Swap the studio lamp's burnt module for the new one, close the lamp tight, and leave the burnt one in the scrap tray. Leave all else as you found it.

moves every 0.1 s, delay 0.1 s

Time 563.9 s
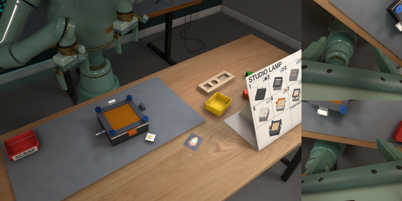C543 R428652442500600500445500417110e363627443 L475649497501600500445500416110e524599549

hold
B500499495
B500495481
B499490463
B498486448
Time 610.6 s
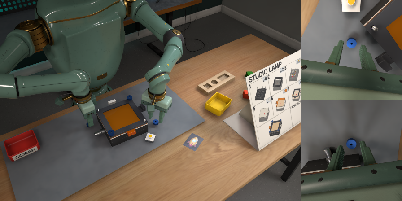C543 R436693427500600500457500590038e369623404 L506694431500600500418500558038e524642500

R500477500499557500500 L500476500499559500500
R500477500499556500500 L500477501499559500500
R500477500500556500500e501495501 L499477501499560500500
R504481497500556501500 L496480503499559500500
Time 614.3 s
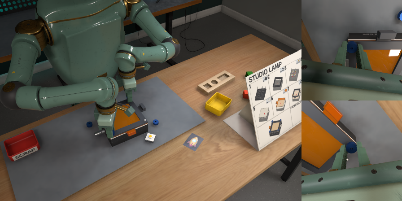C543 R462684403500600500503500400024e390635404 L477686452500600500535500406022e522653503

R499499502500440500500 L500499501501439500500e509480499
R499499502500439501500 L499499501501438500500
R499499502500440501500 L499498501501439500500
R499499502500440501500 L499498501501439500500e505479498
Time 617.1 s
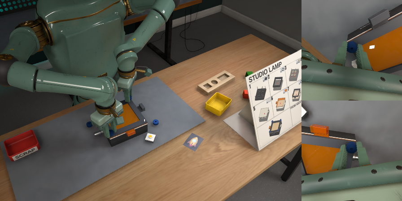C543 R462684403500600500437500423024e392611405 L477685452500600500474500403022e518595500

R500500501500519500513 L500498499500519500500
R500500501500537500500 L500500500500537500500
R500499501500552500500 L500500501499552499500
R500499500500560500500 L500500501499560499500
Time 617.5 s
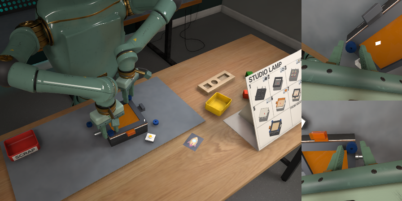C543 R462684403500600500418500443039e392612404 L477685452499600500449500414037e520598500

R500499500500561500500 L500499501500561500500
R500499500500562500500 L500500500500562500500
R500500500499561500500 L500500500499562500500
R500500500499561500500 L500500501499561500500
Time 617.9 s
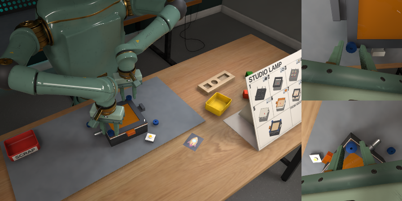C543 R462684403500600500404500527037e391614404 L477685452500600500401500485037e525608501

R499500501500561500500 L500500501500561500500
R500499501500562500500 L500500501500561500500
R500499500499562500500 L500500501499561500500
R500499500499562500500 L500500501499562500500
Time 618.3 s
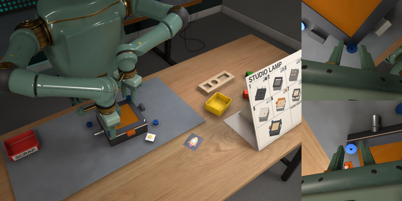C543 R462684403500600500461500592037e391618403 L477685452500600500426500567037e528618501

R500499501499561500500 L500500500499561500500
R500500501500561500500 L499500500499561500500
R500500501500561499500 L499500501499562500500e500524501
R499500500499561500500 L500499501499561500500
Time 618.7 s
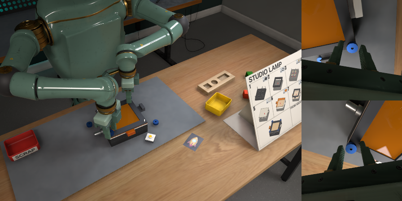C543 R463684403500600500547500588037e391621403 L477685452499600500506500600037e529627502

R500499500499561500500 L500500501499560500500
R500499501500561500500 L500500500499561500500
R500500501500562500500 L500500500499562500500
R500500500500561500500 L500500501499561500500e495523500
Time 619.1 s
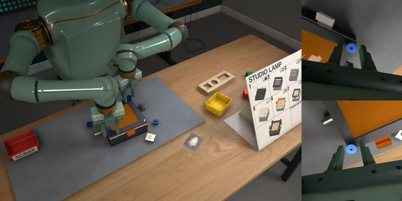C543 R462684403500600500598500518037e390625403 L477685452499600500582501558037e528636502

R500499500499560500500 L499500501499561500500
R499499501500561500500 L499500501499561500500
R500499501500561500500 L500499500499561500500
R500500501500561500500 L500500501499561500500e491522501
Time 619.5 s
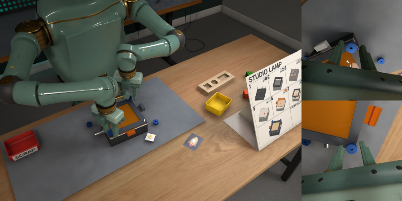C543 R463684403500600500576500435037e390630403 L477685452500600500596500472037e526645502

R500500500500558500500 L500500500499557500500
R500500500500536500500 L500500500499536500500
R500500501500514500500 L499500500500514500500
hold
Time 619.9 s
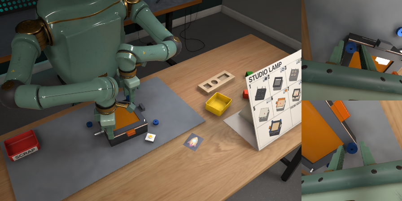C543 R462684403500600500511500401037e390634404 L477685452500600500551500414037e523652503

hold
R499499500500491500463 L500499501500492500463
R499499500500481500500 L500499501500481500500
R499499501500464500500 L501500501500464499500
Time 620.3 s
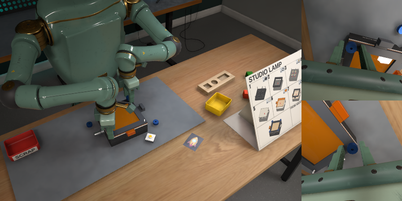C543 R462684403500600500513500401024e390634404 L477685452499600500553500415023e523652503

R500499501500448500500 L501499500501448499500e507483499
R500499501500441500500 L501499501501440499500
R500499501500439500500 L500499501501438499500
R500500500500438500500 L500499501501437499500e506478499
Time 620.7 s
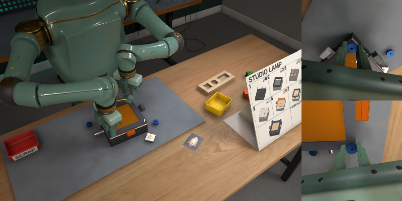C543 R462684403500600500571500430024e390630403 L477685452500600500594500465022e526646502

R500500500500439500500 L500499501501438500500
R500500500500438500500 L500499501501438500500
R500500500500439500500 L500499501502439500500
R500500500500438500500 L500499501502438500500e502478498
